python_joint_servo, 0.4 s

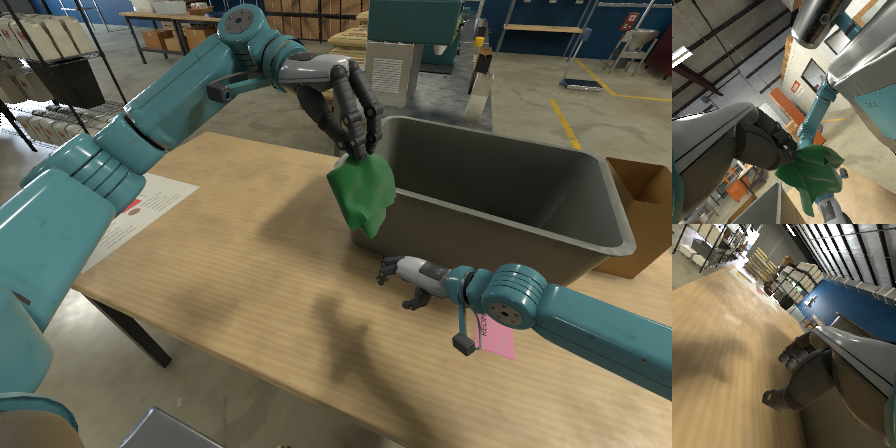R joints 68 30 -90 98 60 -24 8, 462 41 103, 14 32 -94, 37 86 35, 50, tips 15 14 124, 21 79 125, 4 79 125. L joints 81 44 -53 85 148 -81 -58, 412 121 426, -20 -60 -77, 24 73 -64, 0, tips 15 -40 125, 24 -52 126, 4 -51 125. Torso joints 418. Head 22 42. Camera 113 31 581, 69 28 -67, 37 -93 0
right.servo_j([1.194, 0.516, -1.566, 1.705, 1.054, -0.421, 0.134])
right.gripper.move(0.050)
right.move_thumb(0.015, 0.014, 0.124)
right.move_index(0.021, 0.079, 0.125)
right.move_middle(0.004, 0.079, 0.125)
left.servo_j([1.415, 0.766, -0.918, 1.491, 2.575, -1.422, -1.018])
left.gripper.move(0.000)
left.move_thumb(0.015, -0.040, 0.125)
left.move_index(0.024, -0.052, 0.126)
left.move_middle(0.004, -0.051, 0.125)
torso.move(0.418)
head.move(0.383, 0.732)

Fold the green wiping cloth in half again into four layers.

right.servo_j([1.043, 0.672, -1.468, 1.862, 0.942, -0.148, 0.124])
right.move_thumb(0.016, 0.014, 0.124)
left.move_thumb(0.018, -0.069, 0.111)
left.move_index(0.019, -0.033, 0.117)
left.move_middle(0.005, -0.042, 0.121)
head.move(0.380, 0.733)
